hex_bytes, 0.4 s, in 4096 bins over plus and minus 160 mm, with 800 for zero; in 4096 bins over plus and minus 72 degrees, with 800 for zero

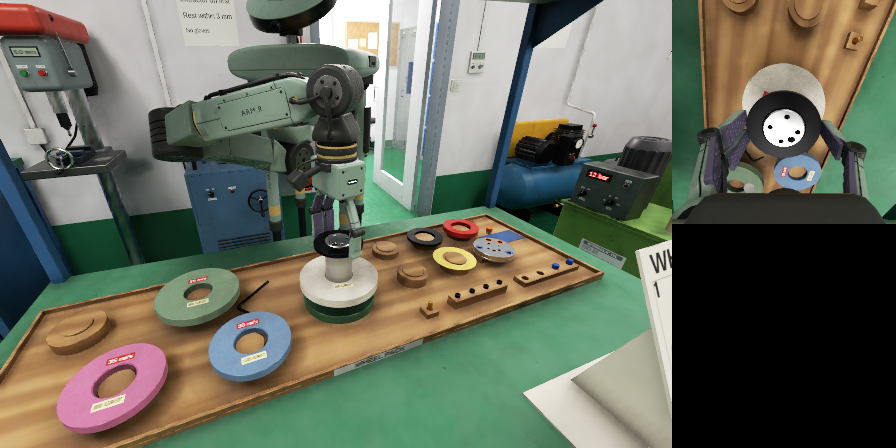R 0 273 475, 0 100 0, 55 0 -84, 89. Base. Camera 418, -1 45 89, 100 1 0

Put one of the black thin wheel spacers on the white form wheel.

80B7FD9E580080080055D800800800
